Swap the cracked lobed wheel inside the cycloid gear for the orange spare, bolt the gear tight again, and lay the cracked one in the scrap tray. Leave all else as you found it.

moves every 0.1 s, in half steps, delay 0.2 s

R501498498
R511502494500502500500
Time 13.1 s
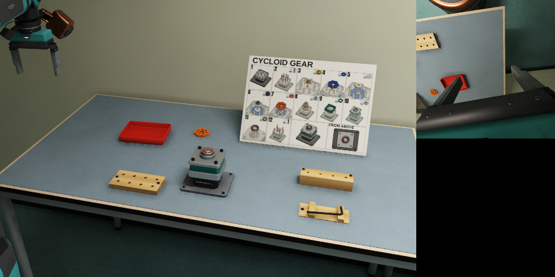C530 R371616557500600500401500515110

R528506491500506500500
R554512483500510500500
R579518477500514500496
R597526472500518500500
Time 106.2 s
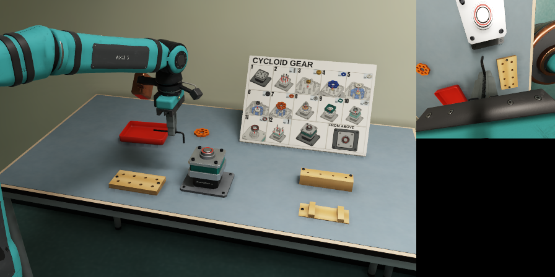C530 R472652528500600500472499404004

R484516492500546500500
R484518491500548500500
R483518490500548500500
R484518491500546500500
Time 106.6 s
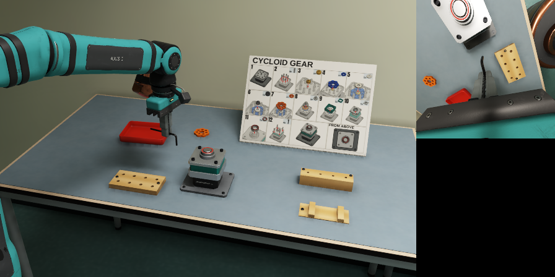C530 R468653528500600500447500415004

R484516491500546500500
R484518491501546498500
R484518491501546498500
R484518491501546498500
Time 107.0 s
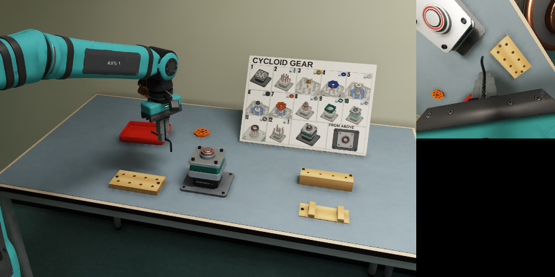C530 R466657526500600500426499433004

R483516490500546500500
R484518488500548500500
R483518490500548500500
R484518491500546500500
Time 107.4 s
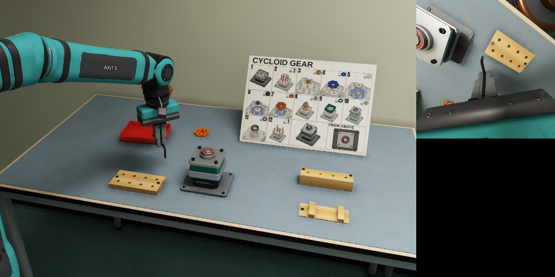C530 R463660525500600500410500456004

R488522492500544500500
R493528492500544500500
R499532493501542498500
R503536495501542498500
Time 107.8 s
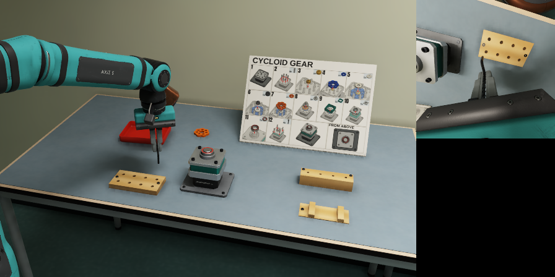C530 R461664524500600500402500482004

R505538498501540498500
R507538499500538500500
R505532498500534500500
R503526497500526500500
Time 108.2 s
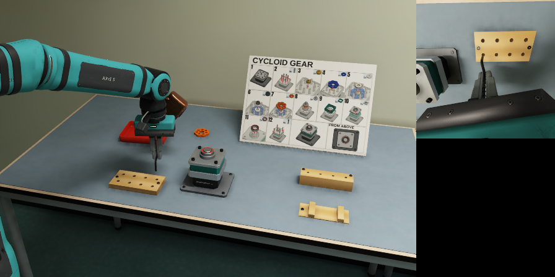C530 R461670523500600500400500507004

R501514498500516500500
hold
hold
R499498497
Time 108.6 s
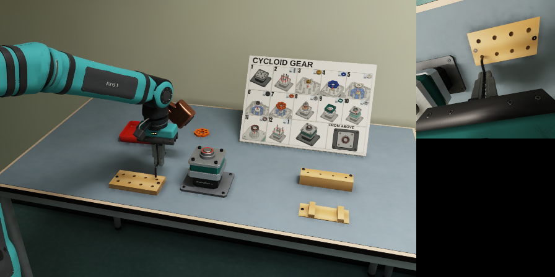C530 R462676523500600500403500524004

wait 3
R498500499
R500502500
R500504500
R503506499
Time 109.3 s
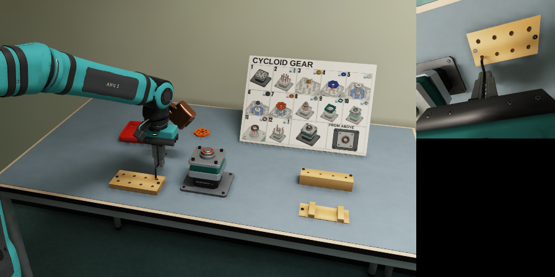C530 R462676523500600500403500525004

R501508498
R500508500
R498508499
R498508499
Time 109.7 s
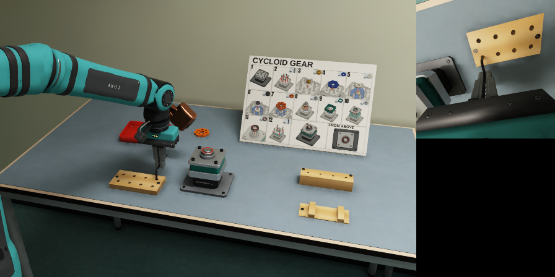C530 R463678523500600500403500525004

R498506499496500500500
R500504500490500502500
R499504502483500503500
R501504503480500504500
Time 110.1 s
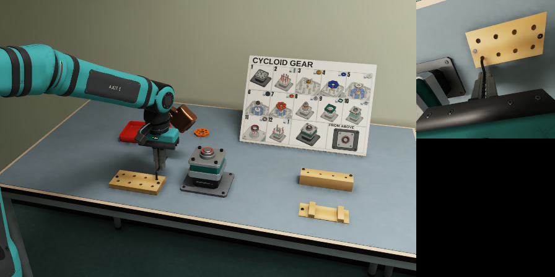C530 R463679523500600498403500524004

R499504502480500506500
R499504502480500506500
R497502501482500505500
R497502501486500502500
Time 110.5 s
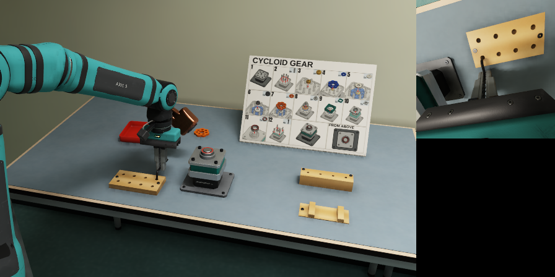C530 R463680524497599487403500525004

R498500499
hold
hold
hold
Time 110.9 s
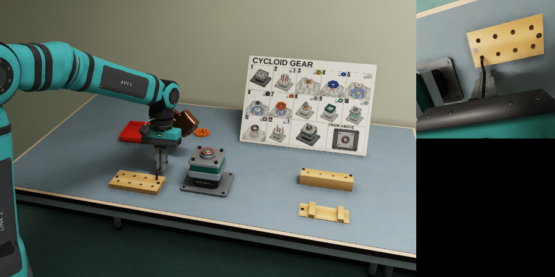C530 R463681524495598480403500525004

R498500499
R498502499
hold
hold
hold
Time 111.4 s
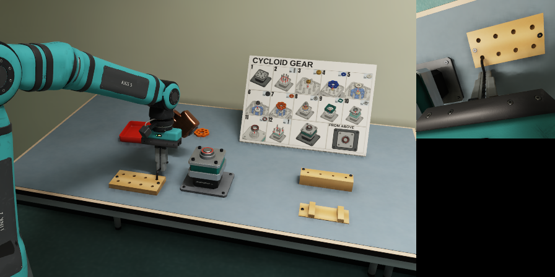C530 R463682524495598480403500525004

R498498499500500500515
R498498499500500500505
R498498499500500500510
hold
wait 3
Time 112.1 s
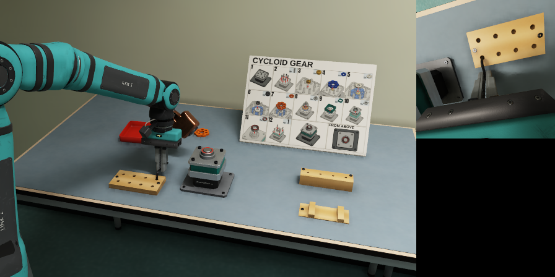C530 R463682524495598480403500525014

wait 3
R498490499
R500484500
R499476502
R500470504500502500500
R500466504503506499500
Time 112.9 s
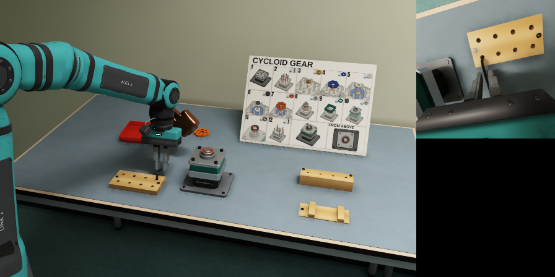C530 R463680524495598480403500525014

R502466505503514497500
R505466504506526496500
R506466507509538495500
R508466506510544493500
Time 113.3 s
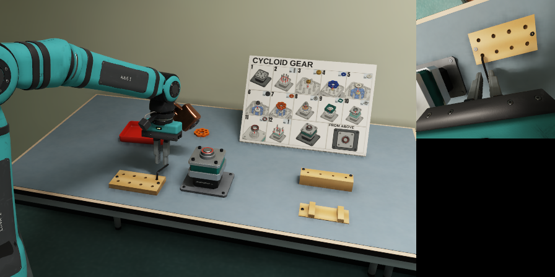C530 R463675525495598481404501529014

R506466505510546492500
R508466506510546492500
R508466506510548492500
R511466505510548492500
